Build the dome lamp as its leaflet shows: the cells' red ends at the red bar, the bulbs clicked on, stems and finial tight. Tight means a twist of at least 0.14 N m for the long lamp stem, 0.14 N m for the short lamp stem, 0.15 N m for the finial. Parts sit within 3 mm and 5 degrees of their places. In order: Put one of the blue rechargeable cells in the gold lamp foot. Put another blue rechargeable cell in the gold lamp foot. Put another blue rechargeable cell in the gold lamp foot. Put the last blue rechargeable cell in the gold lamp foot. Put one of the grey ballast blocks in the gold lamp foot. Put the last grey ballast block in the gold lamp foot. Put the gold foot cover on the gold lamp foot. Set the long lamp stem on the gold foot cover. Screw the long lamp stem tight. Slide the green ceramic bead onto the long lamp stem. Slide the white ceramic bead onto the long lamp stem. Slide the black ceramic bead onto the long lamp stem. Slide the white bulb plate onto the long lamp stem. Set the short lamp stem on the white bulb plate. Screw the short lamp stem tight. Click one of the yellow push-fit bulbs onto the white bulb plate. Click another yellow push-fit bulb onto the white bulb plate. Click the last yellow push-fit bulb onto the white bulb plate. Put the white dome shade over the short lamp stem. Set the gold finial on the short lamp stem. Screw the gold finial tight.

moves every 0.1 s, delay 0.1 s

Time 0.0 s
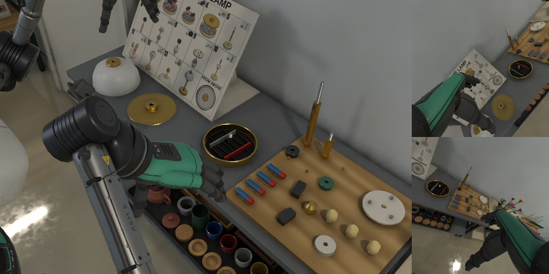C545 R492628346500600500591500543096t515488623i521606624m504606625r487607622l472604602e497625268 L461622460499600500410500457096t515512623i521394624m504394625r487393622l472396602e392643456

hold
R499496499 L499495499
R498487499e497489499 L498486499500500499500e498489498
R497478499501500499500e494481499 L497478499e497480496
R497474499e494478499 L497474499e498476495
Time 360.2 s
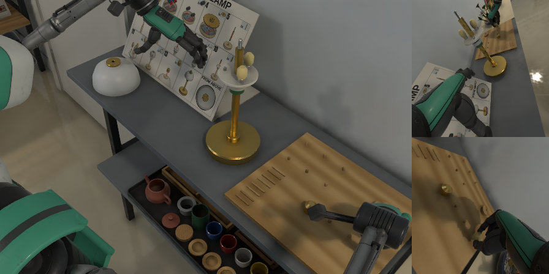C545 R587686360519598491542500591008t515531625i515563626m506544574r490540565l479539559e516629278 L481655470496600499404497529096t515536606i521370607m504370608r488370605l470377586e390643455

Ri503485495m500500497r500500497
R500497500m500500497r500500497l501501497
R500493500m500500497r500500497
R500485500m500500497r500500497l500500498
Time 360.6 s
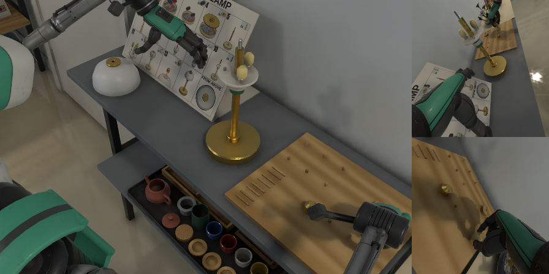C545 R587685360519598491542500591007t515531624i516562625m506544570r490540562l479540555e516629278 L481656470496600499404497529096t515536606i521370607m504370608r488370605l470377586e390643455

R498479502500499500500m500500497r500500497l500500498
R493473507500498501500
R487470514500496501500m500500497r500501497l500501498
R481469522500494500500
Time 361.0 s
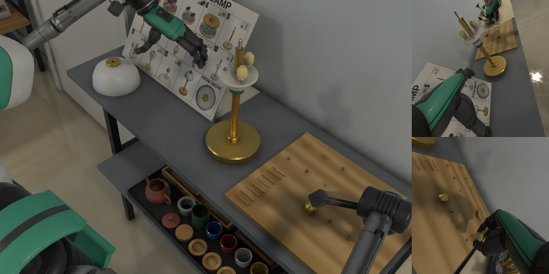C545 R584674363519598492539500592007t515531624i516562625m506544566r490540559l479540553e517628278 L481655470496600499404497529096t515536606i521370607m504370608r488370605l470377586e390643455

R476468527500492500500m500500497l500501498
R473468530500492500500
R472469531500492500500m500501498r500501499l500501499
R471469531500491500500
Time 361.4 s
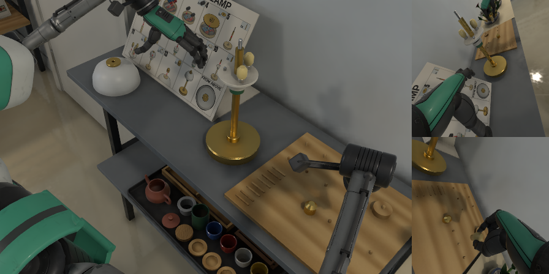C545 R574662375520598494529500596007t515531624i516562625m506544564r490541557l478541552e518626281 L481655470496600499404497529096t515536606i521370607m504370608r488370605l470377586e390643455

R471469531500491501500e507486517
R472469531500491501500t502514496r499501499e506483519 Le499497500
R472469531500491500500
R472471531500491500500
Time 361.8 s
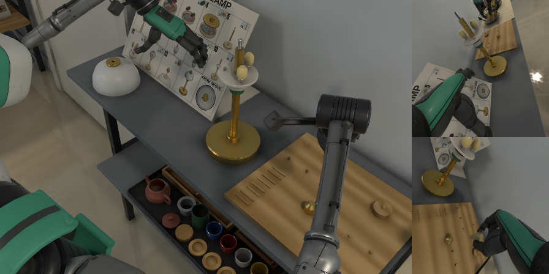C545 R560647390521598497514500599008t515531624i516562625m506545563r490542556l478541551e522619291 L481656470496600499404496529096t515536606i521370607m504370608r488370605l470377586e389642455

R472469532500491500500
R471470531500491500500
R471469531500491500500e502482528
R472469531500491500500e500479530
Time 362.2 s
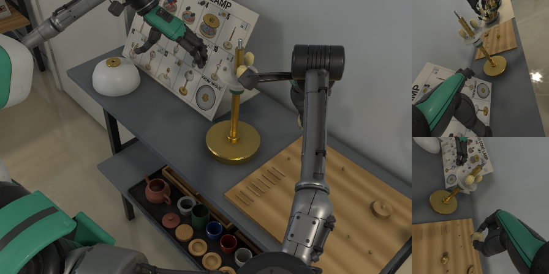C545 R549635402521598499502500600008t516531624i516562625m506545563r490542556l478541551e523614300 L481655470496600499404496529096t515536606i521370607m504370608r488370605l470377586e389642455

R472469531500492500500e498480530
R472469531501492500500e497482531
R472469531501491500500e495483532
R472469531500491500500e492482534
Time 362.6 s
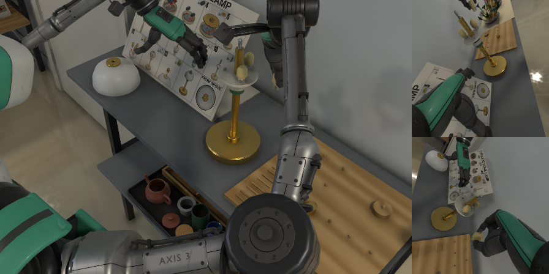C545 R537621416521598502489500599008t516531624i516562625m506545563r490542556l478541551e522606313 L481655470496600499404497529096t515536606i521370607m504370608r488370605l470377586e390642455

R471470531500491500500e490482536
R471471532501491500500e488484536
R471476531500491500500e486486535
R473489529500492500500e488492530
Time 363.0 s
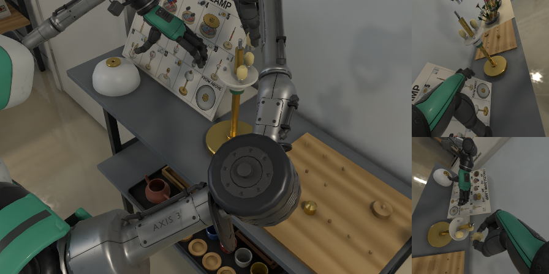C545 R524609430520598505475500597008t516531624i516562625m506545563r490542556l478541551e518598329 L481655470496600499404497529096t515536606i521370607m504370608r488370605l470377586e390642455

R477503526501493500500e492498522
R484521518501495500500
R491534510500497500500
R497537504
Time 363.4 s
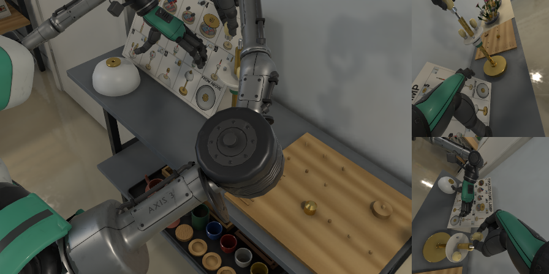C545 R515615440520598507466501594008t516531624i516562625m506545563r490542556l478541551e515599339 L481656470496600499404497529096t515536606i521370607m504370608r488370605l470377586e390642455

R499535500
R499524499
R499514499
hold
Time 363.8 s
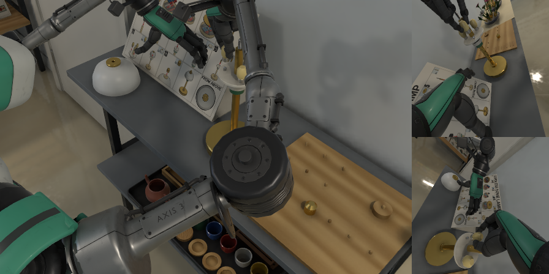C545 R515626440520598507466501594008t516531624i516562625m506545563r490542556l478541551e518604336 L481655470496600499404497529096t515536606i521370607m504370608r488370605l470377586e390642455

R500501500t503515496r500501500
hold
hold
hold
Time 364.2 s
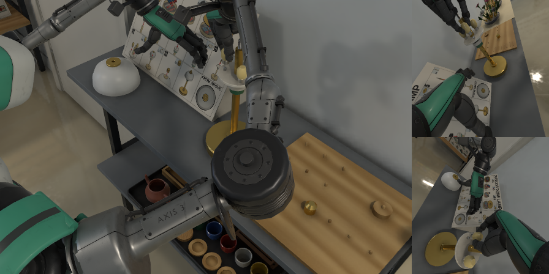C545 R515627441520598507466500594008t517531625i516563625m506545563r490543556l478541551e518604336 L481655470496600499404497529096t515536606i521370607m504370608r488370605l470377586e390642455

hold
hold
R499500499e499496498
R498501498
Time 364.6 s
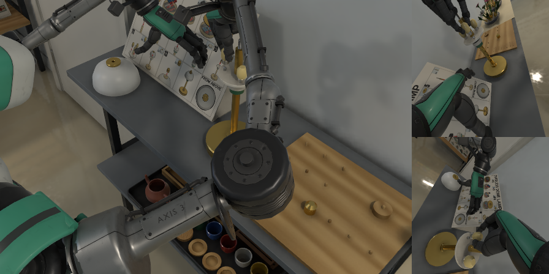C545 R515627441520598507466500594008t517531625i516563625m506545563r490543556l478541551e518604336 L481655470496600499404497529096t515536606i521370607m504370608r488370605l470377586e390642455

R499502498t500514495
R500504499
R500505500
R500506500
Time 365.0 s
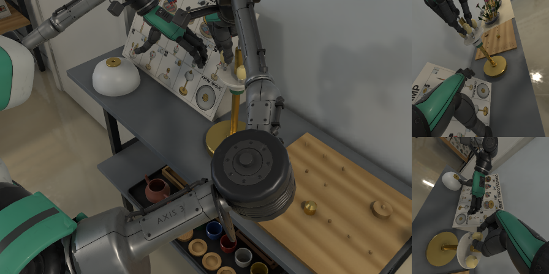C545 R514629440520598507466500594008t517531624i516563625m506545563r490543556l478541551e519603335 L481655470496600499404497529096t515536606i521370607m504370608r488370605l470377586e390642455

R500506499
R500505499
R500505500
R499505500
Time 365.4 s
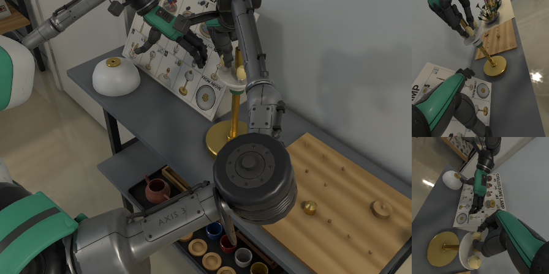C545 R514631440520598507466500594008t517531624i516563625m506545563r490543556l478541551e519604335 L481655470496600499404497529096t515536606i521370607m504370608r488370605l470377586e390642455

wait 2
R500502500
hold
Rt501511497i501489497 L499500500
R500502500500499500500t500504499i500496499 L495502503
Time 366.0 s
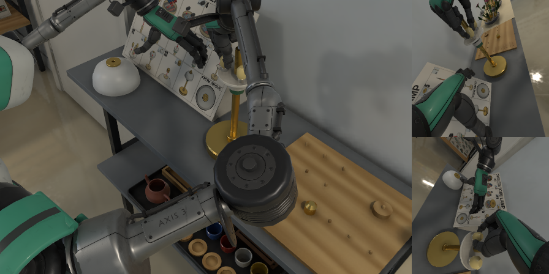C545 R514631440520598507466500594008t516531624i516562625m506545563r490543556l478541551e519605335 L481655470496600499404497529096t515536606i521370607m504370608r488370605l470377586e390642455

R500502500500498500500t500499500i500501500 L490506508
R500502500499498500500t500499500i500501500 L480511514
R500500501t500498500i500502500 L471516520500500499500
R499493501t500497500i500502500 L465519525
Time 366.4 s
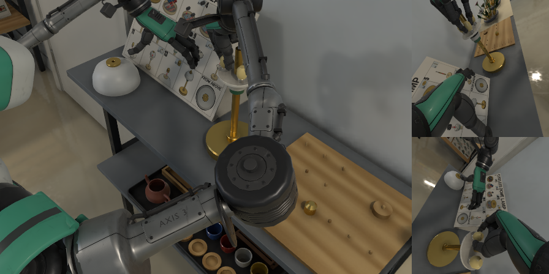C545 R514632440520598507464501593010t516529624i516564626m506545563r490543556l478541551e519605335 L474659474496600499404497529096t515536606i521370607m504370608r488370605l470377586e385644456

R500485499t500494500i500506500m500500502r500499501l500499501 L462521527500500499500
R502474497t499491500i500508500m500499506r500498504l500499504 L460521527501500499500
R504466494500500501500t499493500r500499503l500499503 L460522528
R509462487500501502500i499504500m500500506r500499507l501499506e495486497 L460522528500500499500
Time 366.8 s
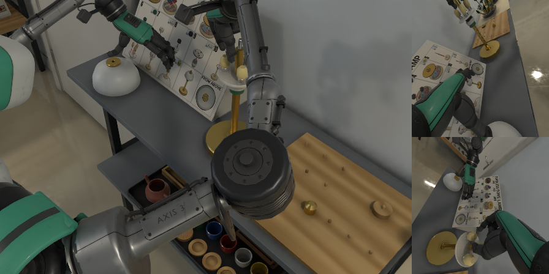C545 R515621439519598507464500593022t516521624i516572626m506544568r490541559l478540554e518602336 L455670488498600500404499529096t515536606i521370607m504370608r488370605l470377586e368651456

R515465479499502503500m500500506 L461522527
R521476470499503504500l501499504 L464520524
R526490464498504505500r500500502 L469517522501500500500
R530503460498505506500r500500502l500500501e509507470 L478512516
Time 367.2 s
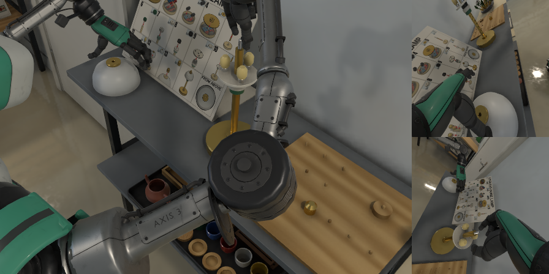C545 R522611429514599505467500594024t515520624i515574626m506544573r490541564l479539559e518600332 L441678497500600500404500529096t515536606i521370607m504370608r488370605l470377586e360652455

R530512460498505506500m500500501 L486507510500500500500
R529516459498504506500 L493504504
R528518460498504506500
R525517465498504505500
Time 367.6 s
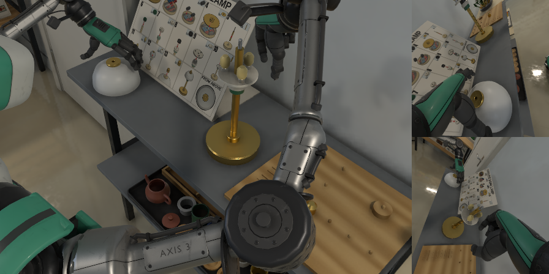C545 R535617411506600502474499596024t515520624i515574626m506543574r490541566l478539559e522605318 L436681501500600500404500529096t515536606i521370607m504370608r488370605l470377586e357653455

R521515471499503504500
R514511481499502503500
R508508489499501502500e500503492
R504504495e499499495
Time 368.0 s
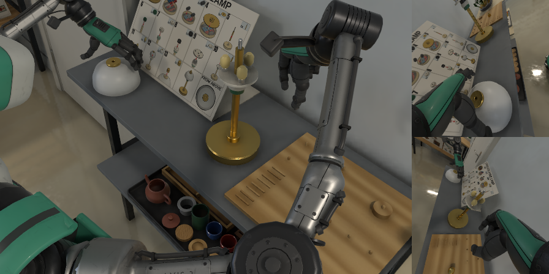C545 R542623400500600501478499597024t515520624i515574626m506543574r490541566l478539559e524611308 L436681501500600500404500529096t515536606i521370607m504370608r488370605l470377586e357653455

hold
hold
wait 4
L500501501
L501502501
